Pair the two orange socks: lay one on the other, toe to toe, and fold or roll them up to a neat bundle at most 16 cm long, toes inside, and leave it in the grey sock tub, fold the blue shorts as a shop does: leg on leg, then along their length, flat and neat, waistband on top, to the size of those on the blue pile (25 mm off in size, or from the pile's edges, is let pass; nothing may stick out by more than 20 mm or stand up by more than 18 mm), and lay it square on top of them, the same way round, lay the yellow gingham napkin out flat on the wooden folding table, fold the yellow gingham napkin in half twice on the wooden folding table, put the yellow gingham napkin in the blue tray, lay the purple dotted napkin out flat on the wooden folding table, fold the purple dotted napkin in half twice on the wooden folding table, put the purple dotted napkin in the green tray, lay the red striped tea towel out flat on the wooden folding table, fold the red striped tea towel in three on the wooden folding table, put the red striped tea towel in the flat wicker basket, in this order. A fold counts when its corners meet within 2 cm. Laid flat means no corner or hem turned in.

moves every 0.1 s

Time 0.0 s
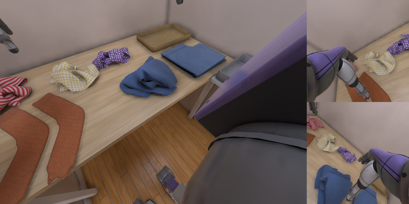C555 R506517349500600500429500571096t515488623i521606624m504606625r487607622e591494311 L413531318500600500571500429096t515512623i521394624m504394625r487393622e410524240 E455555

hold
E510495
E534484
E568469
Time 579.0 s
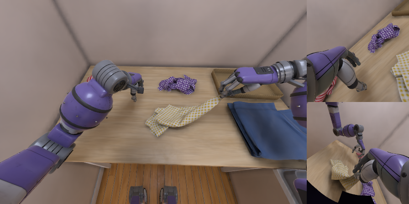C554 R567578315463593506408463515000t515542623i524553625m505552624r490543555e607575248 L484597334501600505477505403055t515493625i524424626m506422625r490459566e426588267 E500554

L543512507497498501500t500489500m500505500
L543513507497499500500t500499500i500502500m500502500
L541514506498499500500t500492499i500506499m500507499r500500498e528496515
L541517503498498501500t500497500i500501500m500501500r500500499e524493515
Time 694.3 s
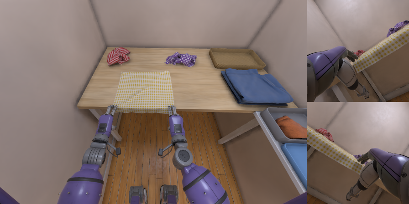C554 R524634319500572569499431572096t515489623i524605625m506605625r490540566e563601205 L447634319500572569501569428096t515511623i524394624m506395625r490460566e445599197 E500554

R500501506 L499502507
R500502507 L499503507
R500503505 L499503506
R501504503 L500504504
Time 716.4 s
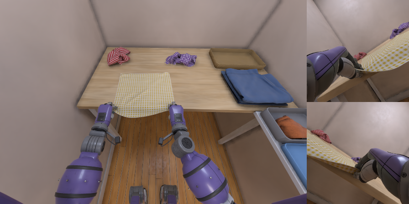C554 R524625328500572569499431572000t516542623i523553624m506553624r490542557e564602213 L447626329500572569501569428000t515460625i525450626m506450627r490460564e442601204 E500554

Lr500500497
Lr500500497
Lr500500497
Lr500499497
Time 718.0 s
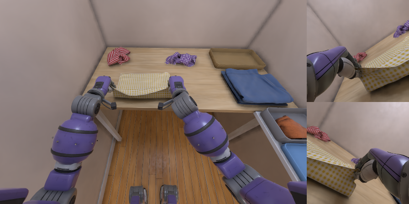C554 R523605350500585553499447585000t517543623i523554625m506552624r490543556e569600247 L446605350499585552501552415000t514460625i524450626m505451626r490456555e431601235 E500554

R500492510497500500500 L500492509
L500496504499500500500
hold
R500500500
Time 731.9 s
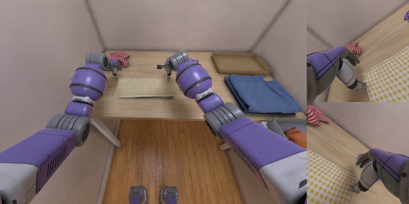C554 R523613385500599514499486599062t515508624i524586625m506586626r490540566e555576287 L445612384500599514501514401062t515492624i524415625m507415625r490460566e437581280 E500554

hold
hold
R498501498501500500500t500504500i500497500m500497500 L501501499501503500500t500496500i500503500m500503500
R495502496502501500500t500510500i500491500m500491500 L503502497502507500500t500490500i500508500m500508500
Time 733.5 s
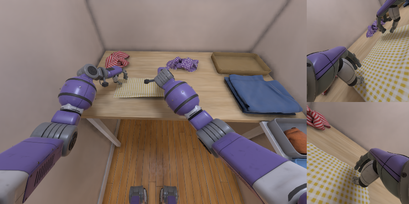C554 R511620378502596529507470595024t515528624i523568625m506567625r490540565e551586277 L452620377516596524446529421030t515476624i524431625m507431625r490460566e427583274 E500554

R500511500i500503501r500500502 L501511499
R500511500 L501511500
R500509500 L500509500
R500507500 L500507500
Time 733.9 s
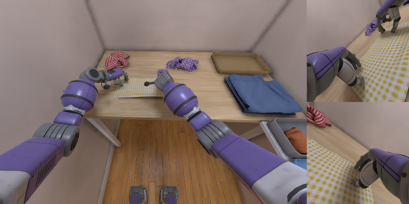C554 R511623378502595530507470595029t514525624i523569626m506569625r490540566e550587277 L452623377516596524446529421029t515475624i524431625m507431625r490460566e428583274 E500554

hold
Lt500501501
Rt501498501
Lt500502501
Rt501497501 Lt500503501
R501505501 Lt500504501
R502505502500499500500t502496501 L501505497
R502505504500498500500 L503505492500499500500t500504501
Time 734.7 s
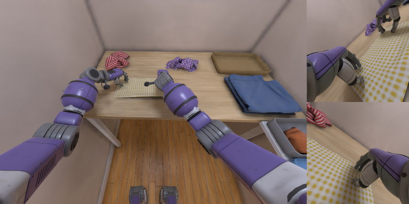C554 R511623378502596530507470595028t515526624i523569626m506569625r490540566e550587277 L453623377516596524446529421027t514473624i524431625m507431625r490460566e428584274 E500554

R503505506500496500500t502496501 L505504485500497500500t501505501
R504506507500495499500t501496501 L506504481500496500500t502507501
R504506508500494499500t500496501 L506504480499496500500t503508501
R504506508500494500500t499495501 L507504480499496499500
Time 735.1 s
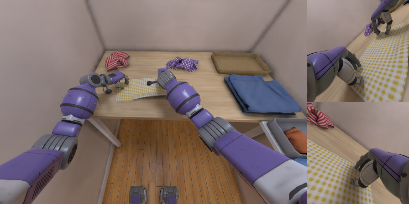C554 R512623381500596530500470596029t517525624i523569626m506569625r490540566e552585279 L455623370515596525450529418027t514473624i524431625m507431625r490460566e427589266 E500554

R503506508500494500500 L508504480499496499500t503508501
R503506507500494499500t498496501 L509504480499496500500
R502507506500494499500 L510504480500496500500t503508501
R502507506500495500500 L511504480500496500500
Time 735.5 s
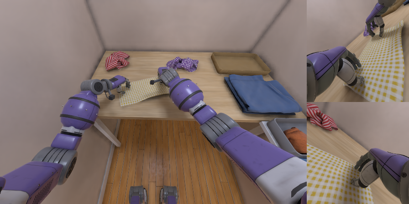C554 R512623384497596529491470595030t516524625i523569626m506569625r490540566e554583281 L458623361514595527455530416029t515475624i524431625m507431625r490460566e427594257 E500554

R501507506500495500500t498496501 L512505481499496500500
R501507506500495500500 L512505483499497500500t502507501
R501507505500495499500 L509505485499497500500
R501507504500496499500t498497500 L507505489
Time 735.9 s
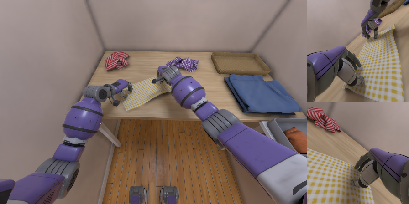C554 R512623386495596529484471594031t515523625i523569626m506569625r490540566e555580284 L463623354512595527459530414030t515476624i524431625m507431625r490460566e430598250 E500554

Rt498498500 L504505494
R502507502
Rt499498500 L501505499499499500500
hold
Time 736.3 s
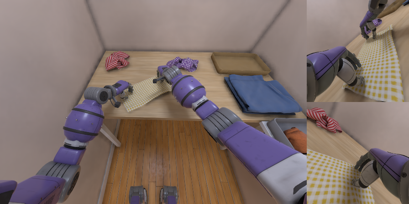C554 R512623386495596529482471594030t514524624i523569626m506569625r490540566e555580284 L464623353512596527460529413030t515476624i524431625m507431625r490460566e431598249 E500554

hold
R500506502500499500500 L503505496t501507502
R499506503500497500500 L507505492500498500500
R497506505500495500500t500498501 L511505487500497500500
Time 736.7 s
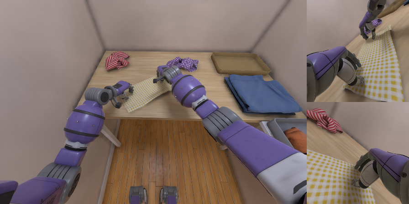C554 R511623387494596529481471594030t514524624i523569626m506569625r490540566e555579285 L465623351511596527461530413029t514475625i524431625m507431625r490460566e432599247 E500554

R495506506500494500500 L514506483499496500500
R493506507500493500500t501498501 L516506482499495499500
R493506506500492500500t502498501 L517506483499495499500t503508501e512507483
R493506505500492500500 L518505484499495500500e506504486
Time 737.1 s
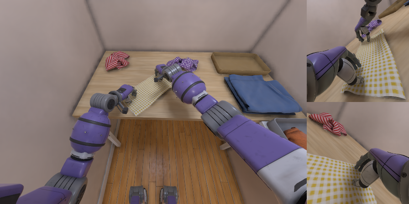C554 R508623389491596528471471591030t513525624i523569626m506569625r490540566e554575288 L471623345510595528467530410029t514475625i524431625m507431625r490460566e437602241 E500554

R493506505500493500500t503497501 L519505485499495500500e503503488
R492506505500493500500 L520505486500496500500t504509500e504502489
R492506504500493500500 L520505487500496500500e505502491
R492506503500493500500t504497500 L520505489499495499500e507502493
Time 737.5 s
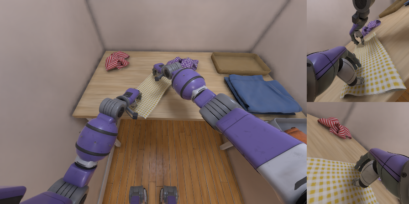C554 R505623391489596527462471588030t513525625i523569626m506569625r490540566e551571292 L479623339508596529473530408031t515477624i524431625m507431625r490460566e439603237 E500554

R492506502500494500500 L521505490499495499500e508502495
R491506502500494501500 L522505490500495500500t503506501e508502496
R491505501500494501500t504496501 L522505491500495500500t504505501e508502498
R492505500500494500500 L523505491500495500500e508501500
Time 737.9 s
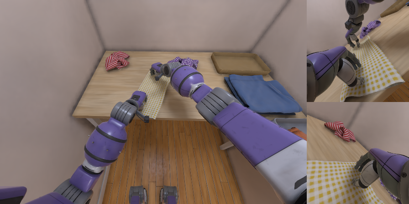C554 R502623392486596526454471584029t515525624i523569626m506569625r490540566e548567294 L487623335506596529480530407031t515477624i524431625m507431625r490460566e442604236 E500554

R492505499500495500500 L523504492500496500500e509501501
R492505498500495500500 L522504493499496499500t504505501e508501503
R492505496500495500500 L521504494499496499500e507500504
R494505493500496500500 L518504491500496500500e502499503
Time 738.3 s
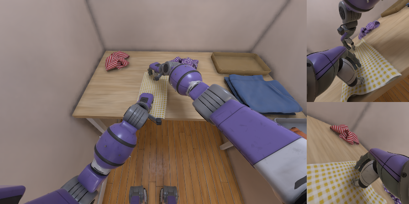C554 R498623392484596525448471580029t516525624i523569626m506569625r490540566e545565295 L496623332505596529485529405031t515477624i524431625m507431625r490460566e445604238 E500554

R496506488500496501500 L514505488t503504502e497500500
R499506486t502495501 L508505486e493500498
R500505487499498500500 L504504488e493500497
R501505492t501492502 L501504493e495500497
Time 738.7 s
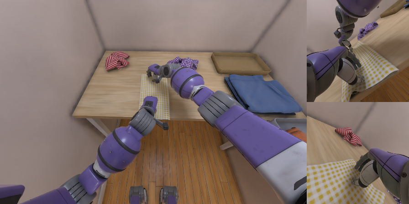C554 R497623387483596524445470578027t517527624i523569626m506569625r490540566e551570292 L501623327504596529487530405027t517473625i524431625m507431625r490460566e443603238 E500554

R501505496t500492502 L499504497t501509501e497500498
Rt500491502 Lt500509501
Rt500490501 L500504499t499510501
R501504498 L500503499
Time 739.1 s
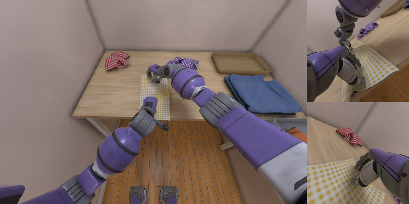C554 R497623387483595524444470578027t516527624i523569626m506569625r490540566e551570292 L500623326504596529487530405028t517474625i524431625m507431625r490460566e443603238 E500554

R501500499t499489501e505499500 L500499499t499510501e497499503
R502494498e509498500 L499493499t498510500e494498506
R506488496500501500500 L497487499e492497506
R509484492501502501500t499500500 L494484499501502499500t499499500e491497503
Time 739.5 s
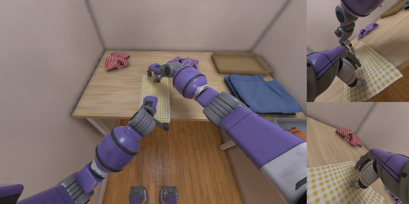C554 R498620385483596524445471578037t515517625i523569626m506569625r490540566e555570291 L500620326504596529487529405037t515483625i524431625m507431625r490460566e441603240 E500554

R516488488501502501500t500506499 L490489498502503499500t500494500e485498499
R520492485501503501500t500507499 L487494497503504499500t500493499
R522495484501503501500 L486496497503505500500t500495499
R522496484501503501500 L486495497502505500500
